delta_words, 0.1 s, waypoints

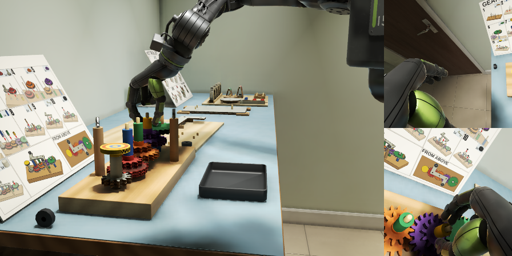R -102 163 890, 0 100 0, -88 0 47, 29, tips 15 25 124, 23 69 125, 6 70 125, -10 40 66, -21 39 60. L 32 -164 588, 0 100 0, 93 0 36, 96, tips 15 12 123, 21 -106 124, 4 -106 125, -13 -107 122, -28 -104 102. Base. Camera 1108, 0 20 98, 100 0 0

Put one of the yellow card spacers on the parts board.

R right 1 away 1 close 16t500509500i500490500m500488499r500500501l500500501 L right 0 tipaway 0 B500500500
